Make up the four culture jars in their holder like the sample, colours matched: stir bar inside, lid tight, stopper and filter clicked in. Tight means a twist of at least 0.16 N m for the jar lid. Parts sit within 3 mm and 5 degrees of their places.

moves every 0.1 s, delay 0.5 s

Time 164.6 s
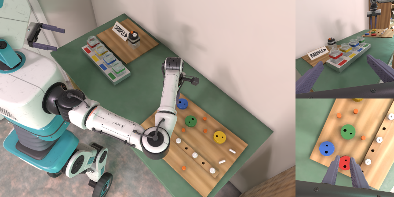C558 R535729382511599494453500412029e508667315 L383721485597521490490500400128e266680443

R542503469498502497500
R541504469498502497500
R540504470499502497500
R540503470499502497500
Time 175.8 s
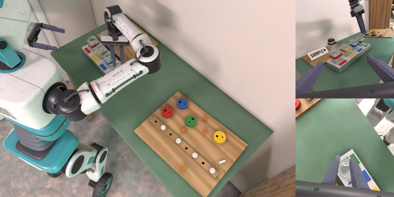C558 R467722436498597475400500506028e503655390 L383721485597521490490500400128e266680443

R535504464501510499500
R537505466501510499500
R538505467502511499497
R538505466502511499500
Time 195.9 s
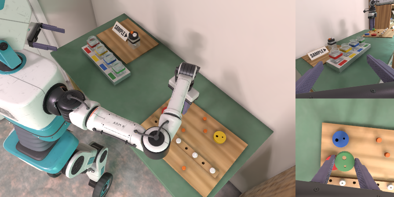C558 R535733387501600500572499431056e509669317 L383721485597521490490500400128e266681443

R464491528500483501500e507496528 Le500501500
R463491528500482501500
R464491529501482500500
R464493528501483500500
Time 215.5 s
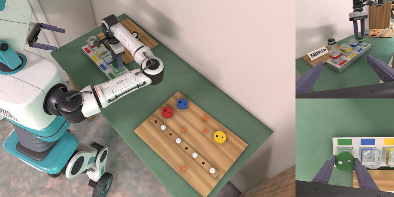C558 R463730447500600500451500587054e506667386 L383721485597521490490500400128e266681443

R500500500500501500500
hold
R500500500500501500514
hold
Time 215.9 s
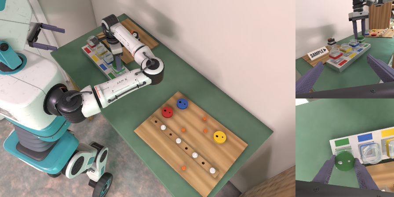C558 R463730447500600500468500595054e506667386 L383721485597521490490500400128e266681443

hold
hold
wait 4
R499493501
R499485501
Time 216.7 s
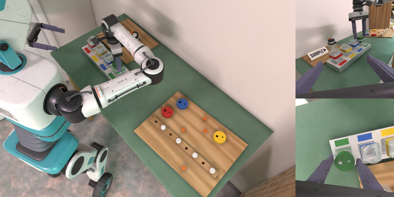C558 R463730447500600500468500595068e506667386 L383721485597521490490500400128e266681443

R501481500500499500500
R503482498500498500500
R507488496500495500500
R511496493500492500500e506496488
R516501489500489500500
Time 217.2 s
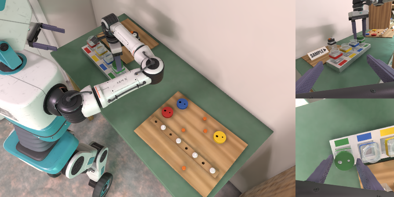C558 R463728447500600500468500595068e506667386 L383721485597521490490500400128e266681443

R520503488500486500500
R523504487500484500500
R525505486500483500500
R525505485500483500500
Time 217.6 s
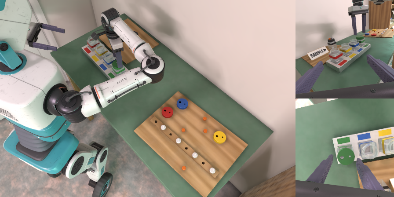C558 R465722446500600500463500593068e507664385 L383721485597521490490500400128e266681443

R525504485500483500500
R525503485499482500500
R526503484499482500500
R526504485500482500500
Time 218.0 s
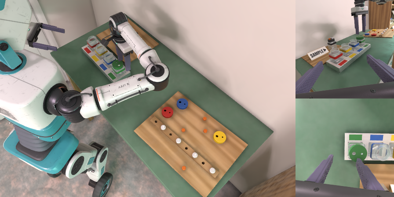C558 R475723440500600500441500581068e512665374 L383721485597521490490500400128e266681443

R525504486500482500500
R525504486500483499500
R525504485500483499500
R525504484500482500500
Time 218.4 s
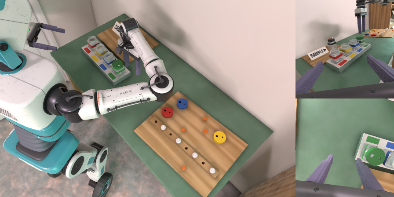C558 R486725433500600500422500562068e514667364 L383721485597521490490500400128e266681443

R525504483500482500500e500499479
R525504484500483500500e500498480
R525504485500483500504
R526504486500482499500
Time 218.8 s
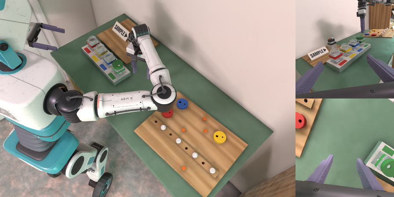C558 R496726428500600500409500542068e516668357 L383721485597521490490500400128e266681443

R526503486500482499500
R526502485500482500500
R526503484500482500500
R526503483500483500497
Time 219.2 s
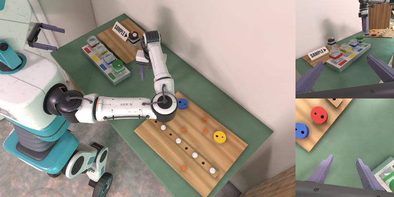C558 R507728421499600500401499517068e516668347 L383721485597521490490500400128e266681443

R525503483500483499500
R525504485500482499500
R525505486499482500500
R525504485499482500500
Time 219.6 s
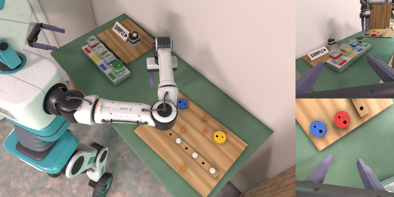C558 R519729414500600500401500489072e515669340 L383721485597521490490500400128e266681443

R524503484500483499500
R523504485500484499500
R522505487500485500504
R518507490500487500500
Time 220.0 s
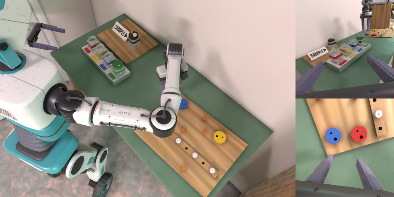C558 R530731407500600500407500463069e515669334 L383721485597521490490500400128e266681443

R513509493500490500500
R507513495500494500500
R503516497500497499500
R501514499500498499497
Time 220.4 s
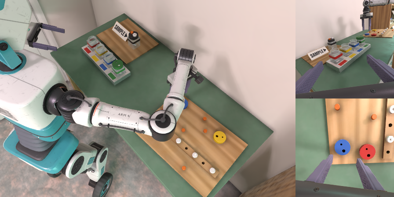C558 R540733401500600500419500441069e514670331 L383721485597521490490500400128e266681443

R500509500
R501508500
R501507500
hold
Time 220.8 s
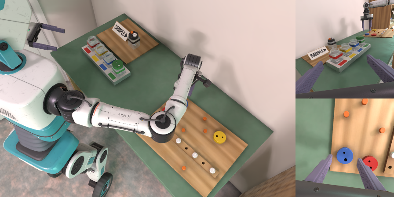C558 R545738398499600500427500431073e514670330 L383721485597521490490500400128e266681443

R500501500
hold
hold
hold
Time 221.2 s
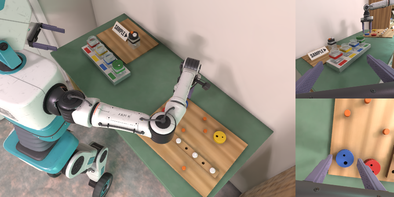C558 R545742397500600500428500430070e514671329 L383721485597521490490500400128e266681443

hold
R499505499
R499510499
R500512499
R500510499
R500506500
R500502500
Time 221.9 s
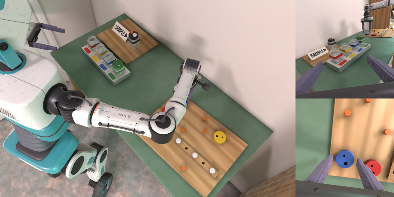C558 R545743398500600500428500430070e514671329 L383721485597521490490500400128e266681443

hold
hold
R500500500500500500497
hold
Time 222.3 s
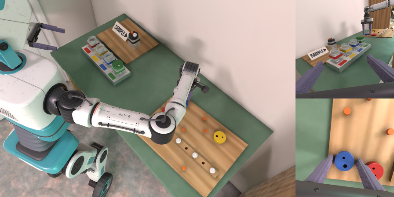C558 R545747397500600500428500430070e514671329 L383721485597521490490500400128e266681443

hold
R500500500500500500497
hold
R500500500500500500497
hold
R500500500500500500497
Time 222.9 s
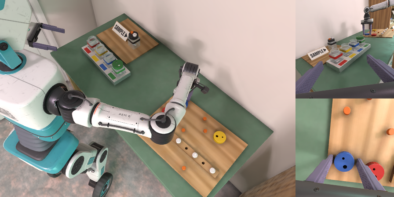C558 R545748397500600500428500430067e514672329 L383721485597521490490500400128e266681443

hold
R500500500500500500497
hold
R500500500500500500497
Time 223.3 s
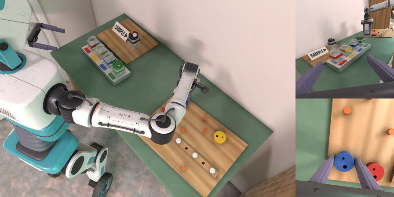C558 R545748397500600500428500430061e514672329 L383721485597521490490500400128e266681443

hold
hold
hold
hold
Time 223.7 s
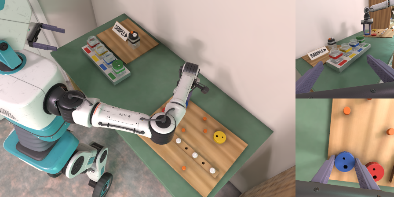C558 R545748397500600500428500430057e514672329 L383721485597521490490500400128e266681443

R500492500
R500483501
R498478501500499500500
R496478502500497500500
R494484504500493500500
R491491506500490500500
R487494508500487500500
R484495509499484500500
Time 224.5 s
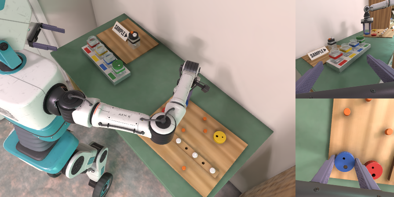C558 R545744397500600500428500430056e513671329 L383721485597521490490500400128e266681443

R483495510499483501500
R482494509500482501500
R482495509500482500500e501497503
R483495510500482500500e501497505
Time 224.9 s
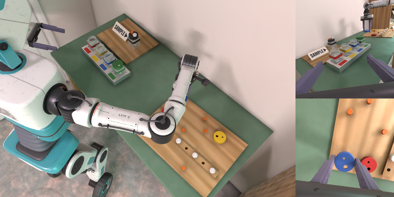C558 R542737399500600500435500424056e513670329 L383721485597521490490500400128e266681443

R484496511500482501500e501497506 Le500499501
R484496510500482501500
R484494510500482500500
R484495509500482500500
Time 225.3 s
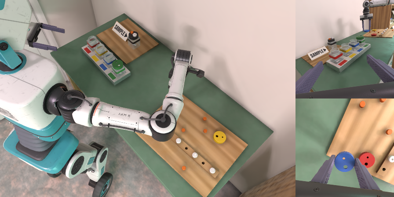C558 R535735403500600500457500410056e514670331 L383721485597521490490500400128e266681443

R484495509500482500500
R483495509500482501500
R483494509500482501500
R483494509500482500500
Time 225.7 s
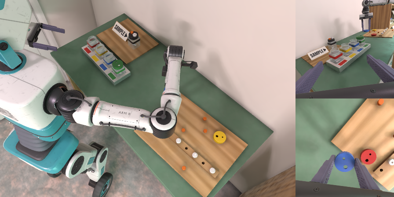C558 R528733407500600500483500401056e514669333 L383721485597521490490500400128e266680443

R482495509500482500500
R481496509500483500500
R482496509500482500500
R483496508500482500500
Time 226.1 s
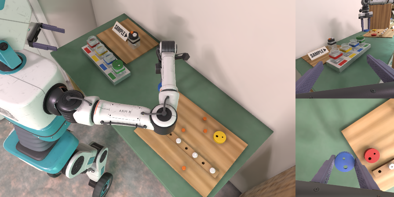C558 R521730411500600500511500401056e515669336 L383721485597521490490500400128e266680443

R483496509500482501500
R484496509500482501500
R484496509500482500500
R483496509500482500500
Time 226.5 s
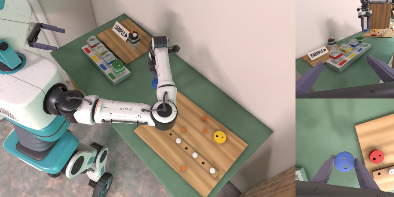C558 R513728415500600500537500407056e516669340 L383721485597521490490500400128e266680443

R482496510500482500500
R482497510500482500500e500495512
R483496510500482500500
R483495509500482500500
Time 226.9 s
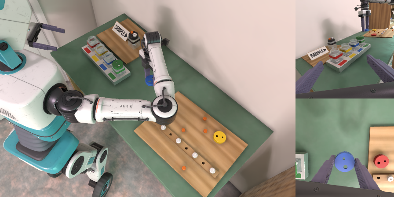C558 R505727419500600500561500421056e516668345 L383721485597521490490500400128e266680443

R482495510500482501500
R481495512500482501500
R479495515500483500500
R475496517501483500500
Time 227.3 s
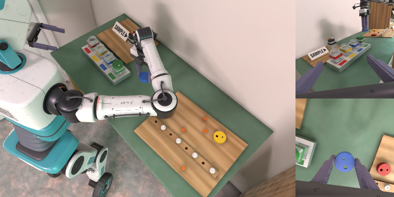C558 R498725423500600500581500441056e516667351 L383721485597521490490500400128e266680443

R473496520501482500500
R472497523500482500500
R470498527500482500500
R468500531500482500500e486495538
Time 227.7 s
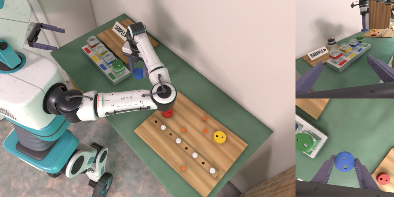C558 R490723427500600500594500465056e515666358 L383721485597521490490500400128e266680443

R465500533500482500500
R464500533501483500500
R465499532501484500500
R468500528501485500500
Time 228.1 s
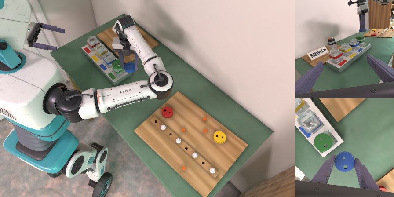C558 R477721437500600500600500495056e511665375 L383721485597521490490500400128e266680443

R473501524501488501500
R479503519501491501500
R488506513501494500500
R495509507
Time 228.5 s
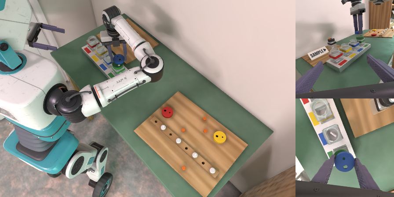C558 R463721450500600500598500519056e505664389 L383721485597521490490500400128e266681443

R498508503
R499506501500500500500
R499505500
R500504500
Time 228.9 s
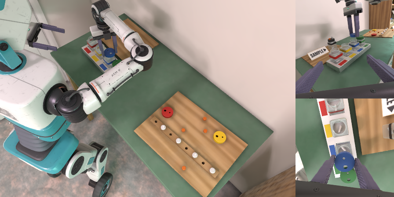C558 R451721460500600500593500537056e496664401 L383721485597521490490500400128e266680443

hold
R500501500
hold
hold
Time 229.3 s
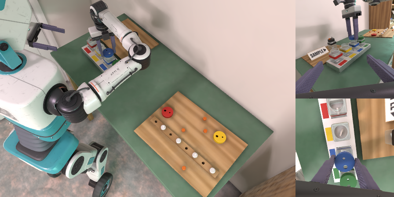C558 R450725462500600500592500539056e494665403 L383721485597521490490500400128e266680443

R501502500
R501504500
R500505500
R499504500
R499504500
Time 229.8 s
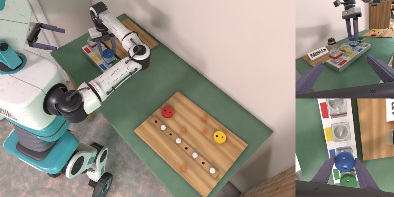C558 R449726462500600500592500539056e494666403 L383721485597521490490500400128e266681443

R500504500
hold
hold
R500501500500507500500
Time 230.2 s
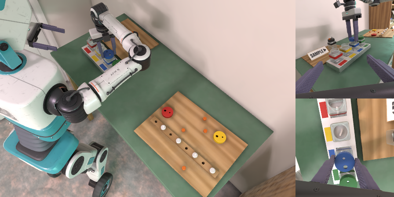C558 R450727462500600500592500539056e494667402 L383721485597521490490500400128e266681443

R501501501500516500500
R501501501500525500500
R500501500500531500500
R501501500500536500500
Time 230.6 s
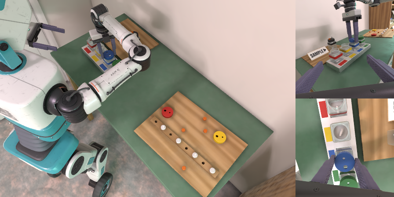C558 R449729462500600500592500539056e494667403 L383721485597521490490500400128e266681443

R501502501500538500500
R501502500500538500500
R501502500500538500500
R501502500500539500500
